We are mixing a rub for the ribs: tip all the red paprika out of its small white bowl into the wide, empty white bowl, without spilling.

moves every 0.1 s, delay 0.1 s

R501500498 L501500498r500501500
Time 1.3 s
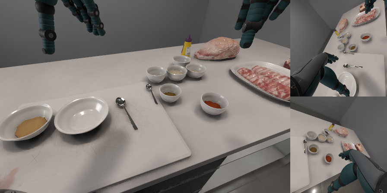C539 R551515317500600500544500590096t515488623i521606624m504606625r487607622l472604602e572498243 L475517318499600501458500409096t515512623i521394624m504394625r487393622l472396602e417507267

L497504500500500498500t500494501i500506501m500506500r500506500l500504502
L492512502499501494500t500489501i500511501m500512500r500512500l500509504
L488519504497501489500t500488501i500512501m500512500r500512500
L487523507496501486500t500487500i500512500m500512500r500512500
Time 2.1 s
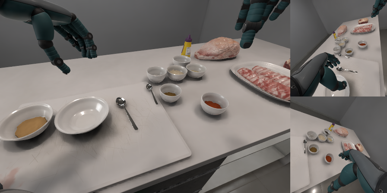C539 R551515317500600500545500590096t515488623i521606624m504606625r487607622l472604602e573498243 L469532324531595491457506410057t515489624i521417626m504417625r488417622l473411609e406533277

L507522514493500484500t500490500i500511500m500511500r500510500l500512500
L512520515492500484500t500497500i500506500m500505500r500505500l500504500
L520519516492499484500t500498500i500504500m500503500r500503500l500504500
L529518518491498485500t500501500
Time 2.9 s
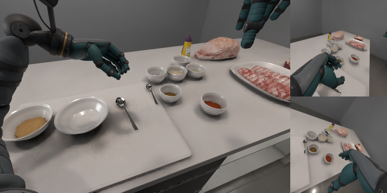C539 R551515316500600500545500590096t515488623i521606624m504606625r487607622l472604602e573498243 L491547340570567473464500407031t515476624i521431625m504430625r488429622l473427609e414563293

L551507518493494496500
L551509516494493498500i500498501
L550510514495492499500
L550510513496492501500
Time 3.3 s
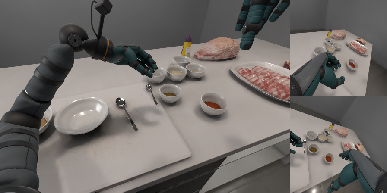C539 R551515316500600500545500590096t515488623i521606624m504606625r487607622l472604602e573498243 L513552348575560473472492404032t515477624i521430625m504430625r488429622l473427609e427567305

L550511513496491502500
L549513514496490503500
L548516516497490505500
L546518517498489506500
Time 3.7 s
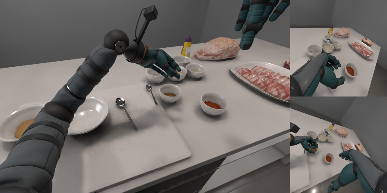C539 R550515316500600500545500590096t515488623i521606624m504606625r487607622l472604602e572498243 L535558355576561478485484402033t515477624i521429626m504429625r488429622l473427609e445568314

L544521517498489507500
L541524518498488508500
L537526517499488508500
L534527515500488508500
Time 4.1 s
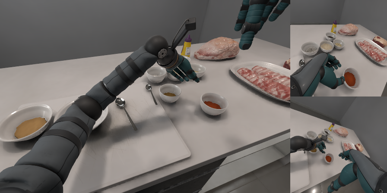C539 R550515316500600500545500590096t515488623i521606624m504606625r487607622l472604602e572498243 L554568363572569488503480402033t515477624i521429626m504429625r488429622l473427609e465566317

L527526513501490508500
L519522510501492507500
L510515506501494504500
hold
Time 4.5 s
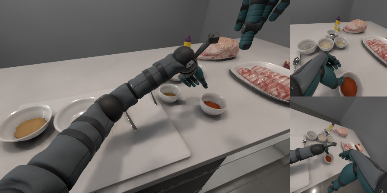C539 R550515316500600500545500590096t515488623i521606624m504606625r487607622l472604602e572498243 L565579368565576497517481403033t515477624i521429626m504429625r488429622l473427609e480565316

hold
hold
hold
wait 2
L500500498
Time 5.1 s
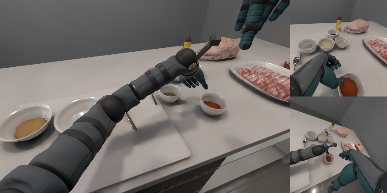C539 R550515316500600500545500590096t515488623i521606624m504606625r487607622l472604602e572498243 L565580369565576498519482404033t515477624i521429626m504429625r488429622l473427609e482565316

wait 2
L501500498
L508505499
L516512501
L519521502500500501500
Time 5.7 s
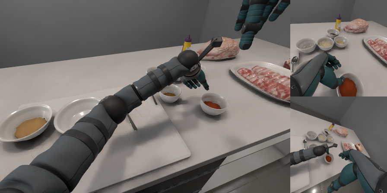C539 R550515316500600500545500590096t515488623i521606624m504606625r487607622l472604602e572498243 L568582369565576498519481404033t515477624i521429626m504429625r488429622l473427609e484565315

L516527501
L511529500
L507527500
L503521499
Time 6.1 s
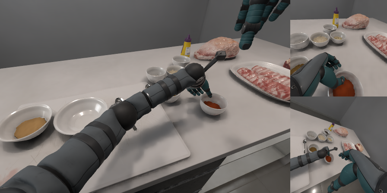C539 R550515316500600500545500590096t515488623i521606624m504606625r487607622l472604602e572498243 L574594370564577498519481404033t515477624i521429626m504429625r488429622l473427609e490567312

L501514498
L500507497
hold
hold
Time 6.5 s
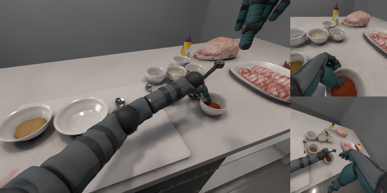C539 R550515316500600500545500590096t515488623i521606624m504606625r487607622l472604602e572498243 L575599370564577498519482404033t515477624i521429626m504429625r488429622l473427609e491571311

hold
hold
hold
L498498499
hold
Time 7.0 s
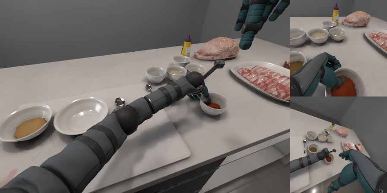C539 R550515316500600500545500590096t515488623i521606624m504606625r487607622l472604602e572498243 L575599370564577498519482404033t515477624i521429626m504429625r488429622l473427609e491571311

hold
hold
Lt500496501i500506500m500504501r500505500l500505500
hold
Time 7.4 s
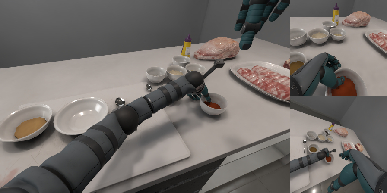C539 R550515316500600500545500590096t515488623i521606624m504606625r487607622l472604602e572498243 L575599370564577498519482404032t515477624i521430626m504430625r488429622l473427609e491570311

Lt500495500i500506500m500505500r500505500l500505500
Lt500494500i500506500m500506500r500505500l500505500
Lt500494500i500506500m500506500r500505500l500505500
Li500506500m500505500r500505500l500505500
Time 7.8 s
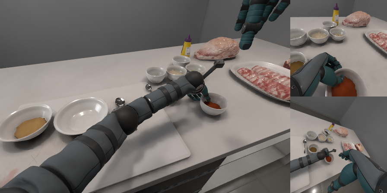C539 R550515316500600500545500590096t515488623i521606624m504606625r487607622l472604602e572498243 L575599370564577498519482404019t515471625i521438626m504436626r488436622l472434609e491570311

Lt500495500i500506500m500506500r500505500l500505500
Lt500494500i500506500m500506500r500505500l500505500
Lt500494500i500507500m500506500r500505500l500505500
Lt500499499i500506499m500506499r500505500l500505500
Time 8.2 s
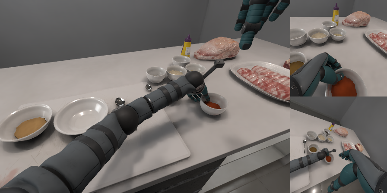C539 R550515316500600500545500590096t515488623i521606624m504606625r487607622l472604602e572498243 L575599370564577498519482404006t515466625i521445626m504443626r488442622l472440609e491570311

Lt500496498i500503498m500501499r500507500l500507500
Lt501485495i499507497m500502498r500507500l500507500
L499497498t502475490i499510495m500504497
L498494497t503473489i499514494m500505497
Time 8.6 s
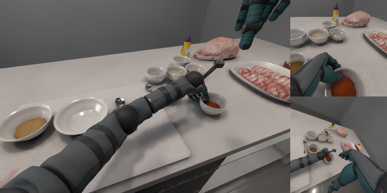C539 R550515316500600500545500590096t515488623i521606624m504606625r487607622l472604602e572498243 L575599370564577498519482404000t516462624i521447626m504447624r487450622l472448609e491570311

L498487497i499517492
L498479498m501506497e501487503
L499471498t503476489m501507497r501505498
L501464499t506472487i502518492m501508497r501506497
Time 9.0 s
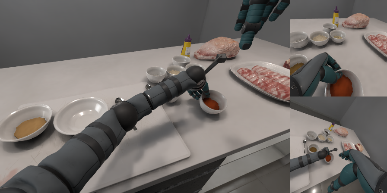C539 R550515316500600500545500590096t515488623i521606624m504606625r487607622l472604602e572498243 L574592370564577498519482404000t513460624i517448625m504447624r487450622l472450609e491568312

L502464498t507469484i502520491m500508496
L500470499t507468483i502521490m500508496
L499481499i501520490
L499491498
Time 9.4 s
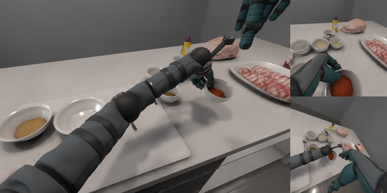C539 R550515316500600500545500590096t515488623i521606624m504606625r487607622l472604602e572498243 L575579370564577498519482404000t514460624i521449625m504448624r487452622l472450609e493560312

hold
hold
hold
hold
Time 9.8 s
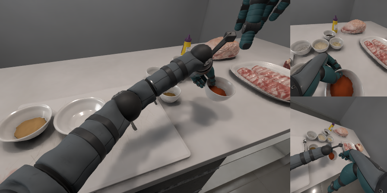C539 R550515316500600500545500590096t515488623i521606624m504606625r487607622l472604602e572498243 L575577370564577498519482404000t514460624i520448625m504448624r487452621l472450609e493559312

hold
L498500498
hold
hold
